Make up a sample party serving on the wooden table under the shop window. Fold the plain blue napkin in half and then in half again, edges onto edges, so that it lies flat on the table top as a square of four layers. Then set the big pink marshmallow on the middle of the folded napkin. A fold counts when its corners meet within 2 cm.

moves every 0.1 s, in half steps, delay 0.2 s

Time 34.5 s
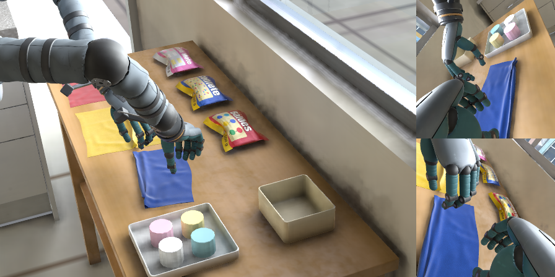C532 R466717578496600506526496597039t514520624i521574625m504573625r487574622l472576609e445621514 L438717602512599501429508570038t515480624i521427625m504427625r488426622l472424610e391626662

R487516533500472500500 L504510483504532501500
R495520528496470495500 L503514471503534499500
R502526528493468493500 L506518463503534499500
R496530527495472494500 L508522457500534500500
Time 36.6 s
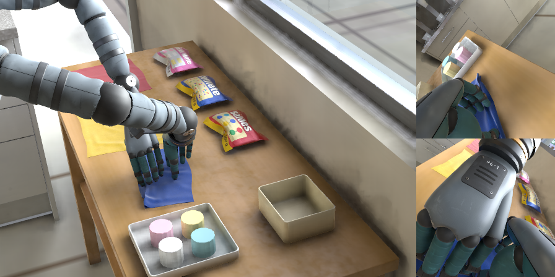C532 R460731593494600502482497598038t515520625i521573625m504573625r487573622l472575609e441648523 L442732587512599499482503598038t515480624i521427625m504428625r488427622l472424610e406633640

Rt500502500i500495500m500495500r500495500l500495500 Lt500496500i500506500m500505500r500505500l500505500
Rt500500499i500495500r500495500l500495500 Li500505500m500505500r500505500l500505500
Ri500495500m500495500r500495500l500495500 Lt500495500i500506500m500505500r500505500l501505500
Ri500495500m500495500r500495500l500495500 Li500506500m500505500r500505500l501506500
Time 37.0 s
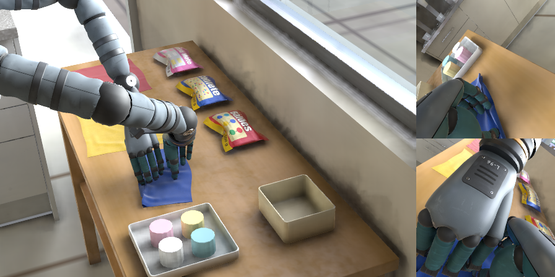C532 R460732593494600502482497598031t515520625i521566625m504566625r487566622l473568609e441648523 L443732587512599499482503598031t515480624i521434626m504434625r488434622l472431610e406633640

R495510497i500495500r500495500l500495500 Lt500494500i500506500m500505500r500505500l500506500
R495510497t500500501i500495500m500496500r500495500l500495500 Li500507500m500505500r500505500l500506500
Ri500495500m500496501r500495500l500495500 Lt500493500i500507499m500505500r500505500l500506500
Ri500495500m500496501r500495500l500495500 Lt500493500i500507499m500505500r500505500l500506500
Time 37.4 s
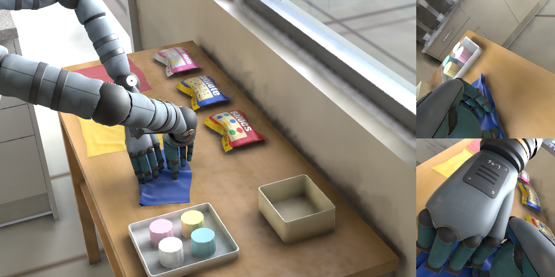C532 R460732593494600502482497598026t515520624i521560625m504561625r487560622l472562609e441648523 L443731587512599499482503598023t515478625i521439626m504440625r488440622l472438610e406633640

Ri500494500m500495500r500495500l500494500 L495512504t501493500i500501500m500505500r500505500l500506500
Ri500494500m500494500r500495500l500494500 Lt501493500i500499500m500505500r500505500l500506500
Ri500494500m500495500r500495500l500494500 Lt501493500m500505500r500505500l500506500
Ri500494499m500495500r500495500l500494500 Lt501492500m500505500r500505500l500506499
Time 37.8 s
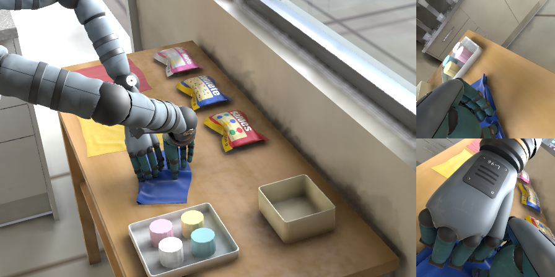C532 R460732593494600502482497598020t515519625i521554626m504555625r487554622l472555609e441648523 L443731587512599499482503598013t514473625i521444625m504446625r487446622l472445610e406633640

Ri500495499m500495500r500495500 Lt501491499m500506500r500505500
Ri500496499m500495500r500496500 Lt500489499r500504500
Rt500510499m500500499 Lt500489499
Rt501522496i499492497m500498498 Lt501489499
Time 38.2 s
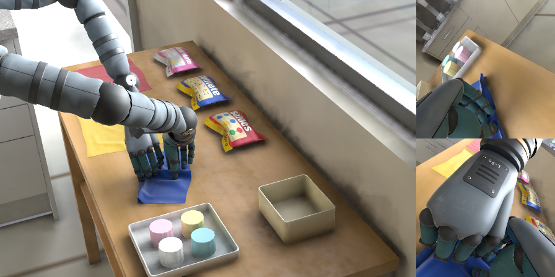C532 R460732593495600502482497598014t515519625i521548625m504549625r487548622l472550610e441648523 L443731588512599500482503598008t514471626i521443625m503452626r487452622l472451609e406633640

Rt503534491i498487494m501495497 Lt501488499
Rt503534488i498486493m501492497 Lt501487499
Rm500493497 Lt501486498
Rt503529488m500493497 Lt502486497i500502500m501502499
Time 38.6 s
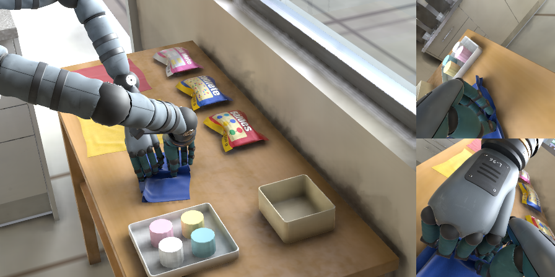C532 R460732593494600502482497598000t516531623i522544623m505546623r487547622l472549609e441648523 L443731588512599500482502598004t514467627i521443625m503453626r487453622l472451609e406632640

Rt503529488m500493497 Lt503476491i500508497m501505497
Rt503530488 Lt505466485i499514494m501508495
Lt506462482i499515493m501510494
hold
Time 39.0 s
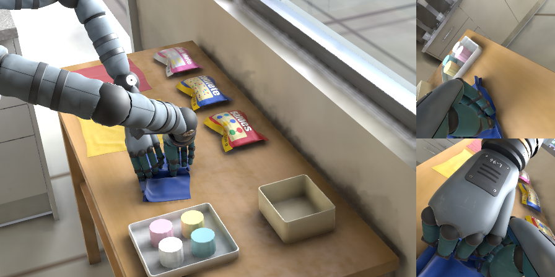C532 R460732593494600502482497598000t516533623i521545624m503544623r487547622l472549609e441648523 L443731588513599500482503598000t513460625i521447624m503451627r487453622l472451609e406633640

Lt506466483
hold
hold
R495498497
R495490497
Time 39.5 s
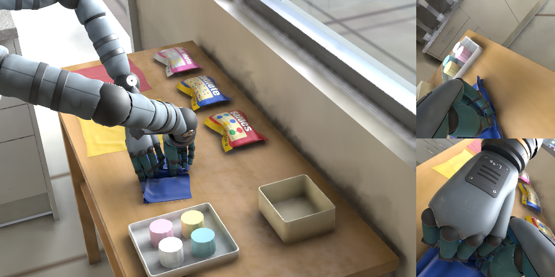C532 R460732593494600503482496598000t516534623i522546624m503544623r487547622l472549609e441648523 L443732587513599499482503598000t513459625i521447624m502451626r487453622l472451609e406633640

R498490499t501522492i498491496m501500499r500503500l500503500
R498492499t500509498i499504500m501509501r500508500l500507500
R499496497t499500501i500513502m500515502r500512500l500513500
R498498496t499497501i500511500m501514501r500509500l500509500
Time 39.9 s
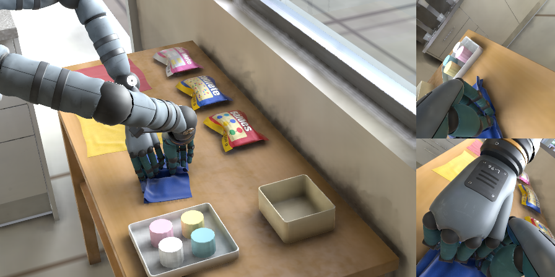C532 R460730593494600502482496598000t516536623i521549625m504547624r487550622l472552609e441647522 L443732587513599499482503598000t513459625i521447624m502451626r487453622l472451609e406633640

R499498494t499494502i500512500m501512501r500507500l500506500
R500498490t499497500i500505499m500505500r500504500l501503500
R501500488t500499500i500502500m500501500
R500502486i500499500
